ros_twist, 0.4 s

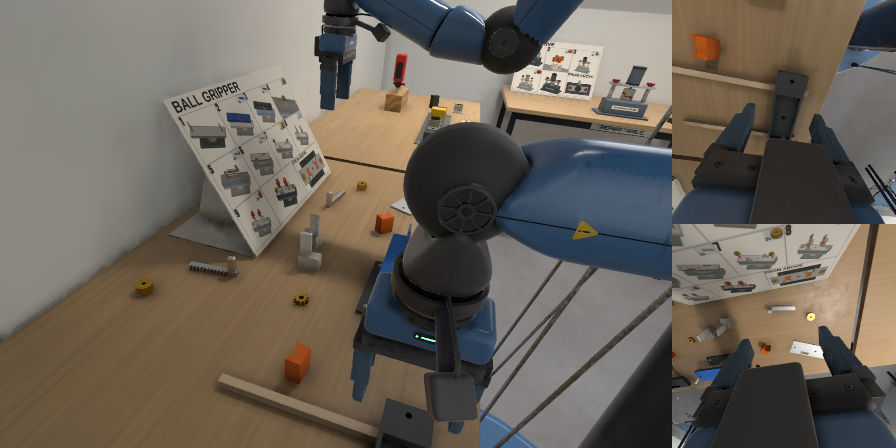R 529 -319 237, 0 0 -100, 0 -100 0, 94. L 274 226 105, 0 -1 -100, -100 1 0, 80. Base. Camera 292 459 426, 23 -82 -52, -95 -30 6

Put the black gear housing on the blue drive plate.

right_twist: {linear: {x: 0.000, y: 0.000, z: 0.000}, angular: {x: 0.00, y: 0.00, z: 0.00}}
right_gripper: {position: 0.094}
left_twist: {linear: {x: -0.016, y: 0.099, z: -0.086}, angular: {x: 0.00, y: 0.00, z: 0.00}}
left_gripper: {position: 0.080}
cmd_vel: {linear: {x: 0.000, y: 0.000}, angular: {z: 0.000}}
